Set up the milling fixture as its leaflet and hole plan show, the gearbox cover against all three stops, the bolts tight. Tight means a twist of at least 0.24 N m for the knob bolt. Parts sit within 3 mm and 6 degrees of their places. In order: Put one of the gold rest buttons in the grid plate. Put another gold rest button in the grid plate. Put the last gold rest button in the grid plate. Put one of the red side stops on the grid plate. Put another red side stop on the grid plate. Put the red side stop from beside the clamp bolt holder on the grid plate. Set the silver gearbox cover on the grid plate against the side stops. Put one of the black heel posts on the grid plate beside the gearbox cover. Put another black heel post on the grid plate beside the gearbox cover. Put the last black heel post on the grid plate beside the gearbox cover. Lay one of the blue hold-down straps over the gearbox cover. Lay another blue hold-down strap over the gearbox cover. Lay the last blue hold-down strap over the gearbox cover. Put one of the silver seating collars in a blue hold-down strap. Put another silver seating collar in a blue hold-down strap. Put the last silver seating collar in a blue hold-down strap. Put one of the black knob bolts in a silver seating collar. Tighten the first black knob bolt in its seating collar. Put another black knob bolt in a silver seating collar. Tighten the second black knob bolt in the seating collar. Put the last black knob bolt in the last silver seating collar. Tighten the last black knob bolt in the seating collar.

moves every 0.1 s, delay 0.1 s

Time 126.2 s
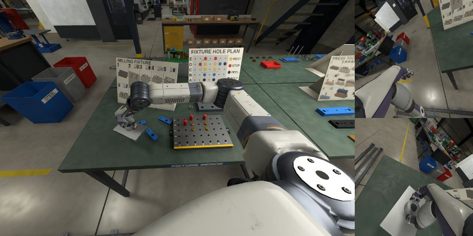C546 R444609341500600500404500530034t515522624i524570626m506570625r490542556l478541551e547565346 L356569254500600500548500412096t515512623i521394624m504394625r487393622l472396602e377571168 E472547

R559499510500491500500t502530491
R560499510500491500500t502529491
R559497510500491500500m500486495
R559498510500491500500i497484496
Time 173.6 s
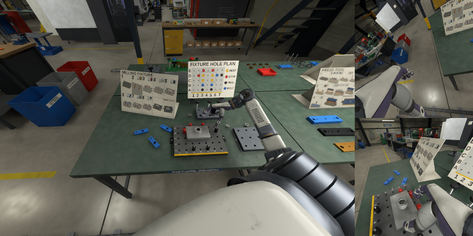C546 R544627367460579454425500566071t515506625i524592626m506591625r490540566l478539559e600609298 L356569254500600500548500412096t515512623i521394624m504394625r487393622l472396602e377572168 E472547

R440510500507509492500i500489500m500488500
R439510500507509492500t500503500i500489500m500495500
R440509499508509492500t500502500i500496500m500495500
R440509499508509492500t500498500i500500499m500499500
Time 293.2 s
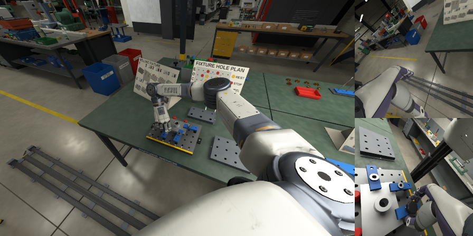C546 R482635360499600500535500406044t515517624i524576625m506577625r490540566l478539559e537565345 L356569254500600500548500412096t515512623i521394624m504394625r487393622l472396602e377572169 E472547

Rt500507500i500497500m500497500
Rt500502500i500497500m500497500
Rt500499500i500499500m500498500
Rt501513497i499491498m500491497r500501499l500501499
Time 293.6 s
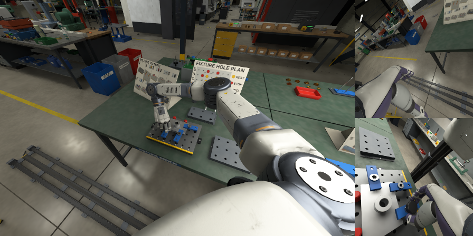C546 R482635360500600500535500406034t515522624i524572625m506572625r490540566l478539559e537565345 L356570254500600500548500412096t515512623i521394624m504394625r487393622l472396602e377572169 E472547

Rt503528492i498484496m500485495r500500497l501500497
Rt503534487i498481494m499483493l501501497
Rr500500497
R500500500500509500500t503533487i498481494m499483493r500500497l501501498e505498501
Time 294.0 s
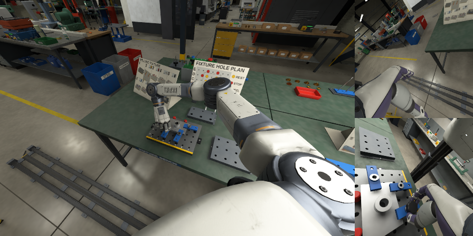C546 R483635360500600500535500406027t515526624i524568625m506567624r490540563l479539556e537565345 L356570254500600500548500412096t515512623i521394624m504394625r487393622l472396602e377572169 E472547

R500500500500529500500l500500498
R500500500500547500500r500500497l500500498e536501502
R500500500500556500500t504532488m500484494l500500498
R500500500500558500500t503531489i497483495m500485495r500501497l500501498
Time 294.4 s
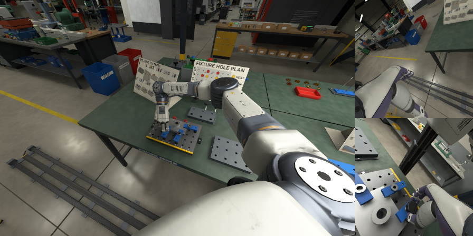C546 R482635361501600501485501401026t515526624i524568625m505567624r490540560l479540554e548565346 L356569254500600500548500412096t515512623i521394624m504394625r487393622l472396602e377572169 E472547

R500500500500558501500t503529489m500486495l500501498e556498495
R500500500500558501500t503527491i498485496m500487496r500501498l500501498
R500500500500558501500t503525492i498486496m500488496r500501498
R499500500500555501500t502523493i498487497m500489496l500501499e545487489
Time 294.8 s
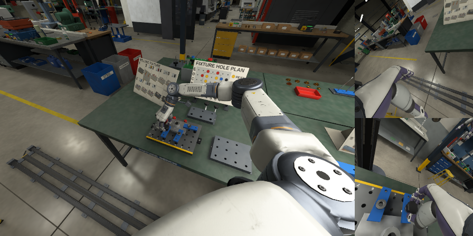C546 R483635361501600500421501438027t515526624i524568625m506567625r490541557l478541551e569564344 L356569254500600500548500412096t515512623i521394624m504394625r487393622l472396602e377572169 E472547

R499500500500550501500t502521494i498488497m500490497r499501499
R499500500500545500500t502520494i498489497m500491497r499502499e521474495
R499500500500539500500
R499500500500534500500t503521494
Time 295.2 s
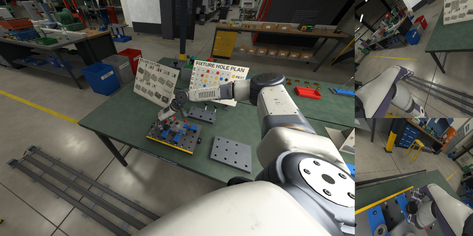C546 R482634361501600500401501489027t514525624i524567625m506567625r490543556l478542551e577558342 L356569254500600500548500412096t515512623i521394624m504394625r487393622l472396602e377572169 E472547

R499500500500530501500t503524493i498488497m500490496e500478500
R499500500500528501500t504527491i498487496m500489495
R499501499500529500500m500488495
R499501500499533500500
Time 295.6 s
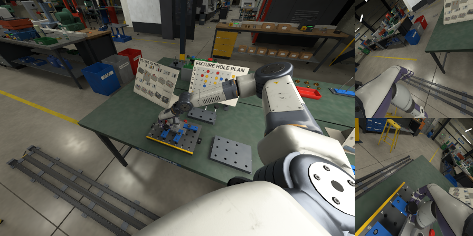C546 R483635360500600500404500528027t514525624i524567625m506567625r490543556l478542551e578550341 L356569254500600500548500412096t515512623i521394624m504394625r487393622l472396602e377572169 E472547

R499500500500536500500t505528491i498487496
R499500500500540500500
R499500500500547500500e484519505
R499500500500554500500
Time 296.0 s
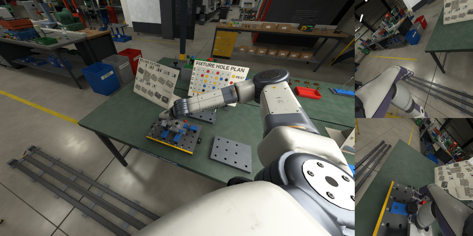C546 R482635360500600499427500569027t513525624i524567625m506567625r490543556l478542551e579555341 L356569254500600500548500412096t515512623i521394624m504394625r487393622l472396602e377572168 E472547

R499500500500558499500e459513512
R499500500500559499500t506527491m500489496
R499500500500559499500
R499500500500559499500e450517506
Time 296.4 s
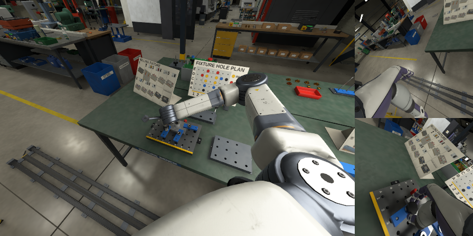C546 R483634361499600499493501600027t514525624i524567625m506567625r490543556l478542551e566560345 L356569254500600500548500412096t515512623i521394624m504394625r487393622l472396602e377572169 E472547

R499500500500558499500
R499500500500551499500
R499500500500532499500
Rt506526492
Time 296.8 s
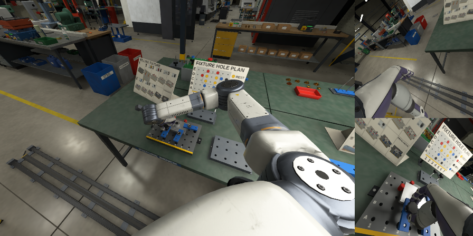C546 R483634361499600501561500579027t514525624i524567625m505567625r490543556l478542551e548568346 L356569254500600500548500412096t515512623i521394624m504394625r487393622l472396602e377572169 E472547

R499500500499503499500
hold
Rt505522493i498489497m500491496
Rt502509498i499495499m500496499
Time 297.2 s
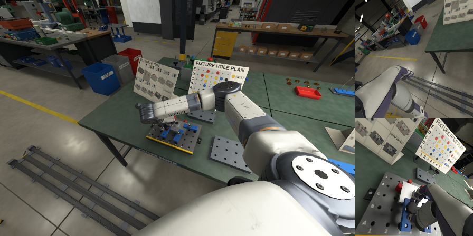C546 R482634361499600501563500578027t514525624i523567625m505567625r490543556l478542551e547568346 L356569254500600500548500412096t515512623i521394624m504394625r487393622l472396602e376572169 E472547

R499501500499499500500t500499500i500501500m500501500
R499501501499483500500t500497500i500503500m500503500e510492501
R499501501499462499500t500495500i500504500m500504500
R500500500500446499500t501492500i500508500m500508500r500498504l501498502
R501500499500442500500t501493500i500506500m501507500r500499504l500499503e548482497
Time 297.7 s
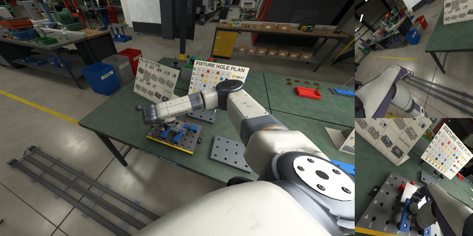C546 R482635361499600500545500589034t514522624i523570625m505570625r490543556l478542551e551566346 L356569254500600500548500412096t515512623i521394624m504394625r487393622l472396602e377572169 E472547

R502500499500440500500t501497500m501504500r500498507l501498506
R502500499499440500500l500500504
R501500499500441500500r500500504l500499502e546486488
R501500501500442500500r500500502l500500502
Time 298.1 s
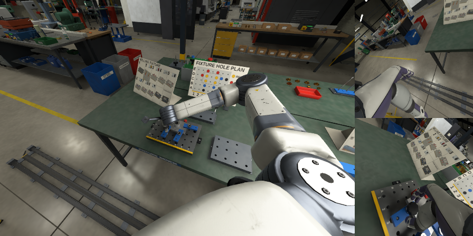C546 R482634360500600500470501595045t514516624i523576625m506577625r490541562l478540556e569560344 L356569254500600500548500412096t515512623i521394624m504394625r487393622l472396602e377572169 E472547

R501500501500448500500r500500502e521475494
R501500501499458501500
R500499501499465501500r500500502l501500501
R500500501499468501500r500499501e495477501
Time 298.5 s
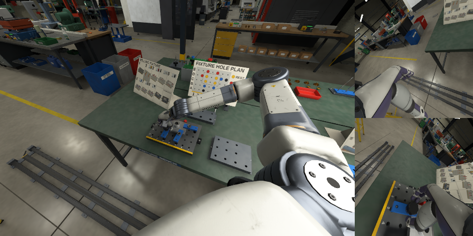C546 R482635360501600500416501555045t515517624i523576625m506576625r490541565l478540558e578552342 L356570254500600500548500412096t515512623i521394624m504394625r487393622l472396602e377572169 E472547

R500500502500471500500
R500499502501474500500l500499501e497500501
R500500501501475500500e506520499
R500500500500474500500
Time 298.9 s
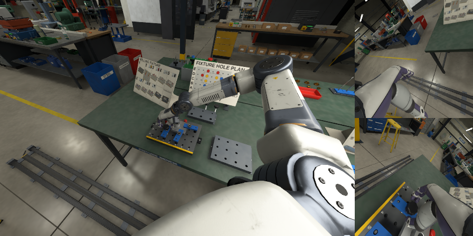C546 R483634361501600500402501519045t515517624i523576625m506576625r490540566l479540559e576546342 L356569254500600500548500412096t515512623i521394624m504394625r487393622l472396602e377572169 E472547

R501501500499470500500
R500500500499463500500
R499500500500458501500
R499500500500451501500
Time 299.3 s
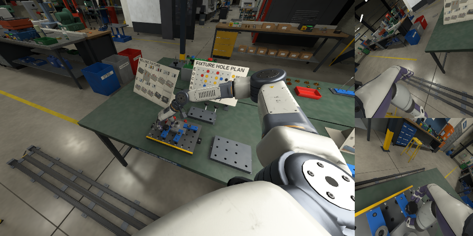C546 R483635361501600500402501480045t515517624i523576625m506576625r490540566l478539559e576556342 L356569254500600500548500412096t515512623i521394624m504394625r487393622l472396602e377572169 E472547

R500500500500445500500e459514510
R500500500500441500500
R499500500500440500500e443504509
R499501500500441499500
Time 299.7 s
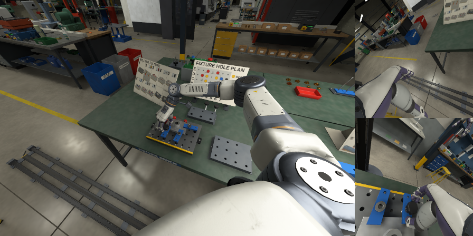C546 R482634360499600500444500417045t515517624i523576625m506576625r490540566l478539559e558563346 L356569254500600500548500412096t515512623i521394624m504394625r487393622l472396602e377572169 E472547

R499500500501441499500
R500500500501440499500e448498499
R500500501501442499500
R500499501501459499500
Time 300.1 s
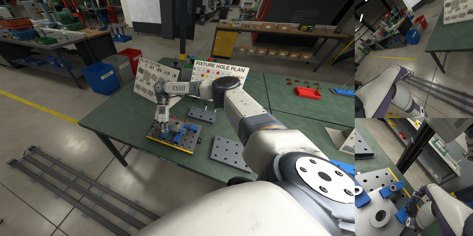C546 R482635360499600500518500402045t515517624i523576625m506576625r490540566l478539559e539563346 L356569254500600500548500412096t515512623i521394624m504394625r487393622l472396602e377572169 E472547

hold
R502500502501495499500
hold
hold
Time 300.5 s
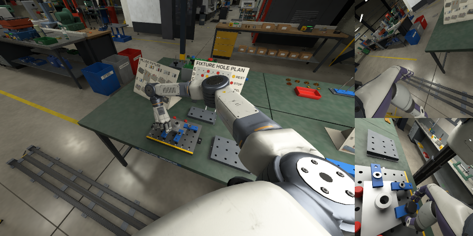C546 R482634360499600500543500410045t515517624i523576625m506576625r490540566l478539559e535563345 L356569254500600500548500412096t515512623i521394624m504394625r487393622l472396602e377572169 E472547

hold
Rt500510500i500490500m500489500
Rt501507500i500497500m500497500
R500500500t500502500i500497500m500497500
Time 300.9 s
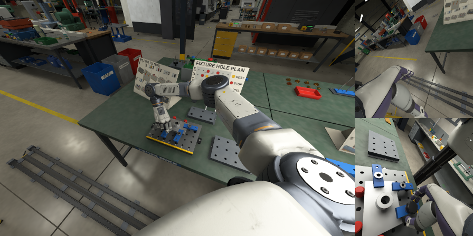C546 R483634361500600500544500410041t515518624i523575625m506575625r490540566l478539559e535563345 L356569254500600500548500412096t515512623i521394624m504394625r487393622l472396602e377572169 E472547

Rt500503500i500499500m500495500
Ri500499500m500495500
Ri501500500m500495500
Ri500498500m500497499
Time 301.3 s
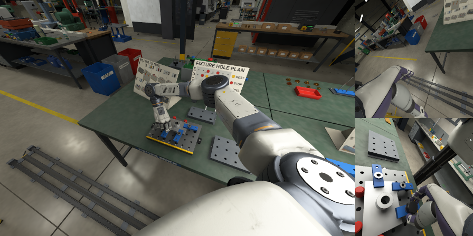C546 R482634361500600500544500410031t515524624i523571626m506569626r490540566l478539559e535563345 L356569254500600500548500412096t515512623i521394624m504394625r487393622l472396602e377572169 E472547

Rt501515496i499491498m500491497r500501498l501501499
Rt503528491i498485496m499485494r500500497l501500497
Rt504535487i498482495m499481492
R500500500500510500500t503528490i498487496m499485493r500500497l501500497
R500500500500530500500t502524493i499488497m500486495r500500497e519499502
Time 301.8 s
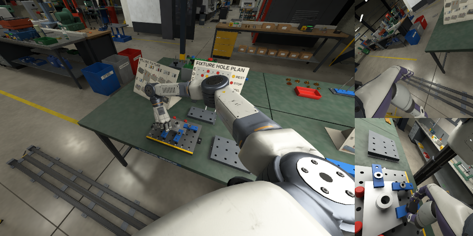C546 R482635361500600500543500410027t515526624i524568625m506568625r490540563l479539557e535563345 L356569254500600500548500412096t515512623i521394624m504394625r487393622l472396602e377572169 E472547

R500500500500548500500t502523493l501501498
R500500500500556500500t502522493i499489497m500487495r500500497l500500498
R500501500500558500500t502524492i498488497l500500498e553501499
R500500500500558500500
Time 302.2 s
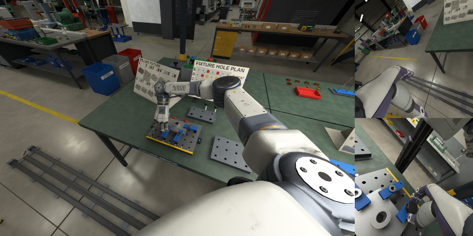C546 R482635361501600501485501401027t515526624i524568625m507568625r490540560l479540554e545564346 L356570254500600500548500412096t515512623i521394624m504394625r487393622l472396602e377572169 E472547

R500500500500558501500t503527491i498487497m499485495r500501498l500501498e556493494
R500500500500558501500
R500500499500556501500
R500500499500552501500t502522493i498490497m499488495r500501498l500501499e538487490
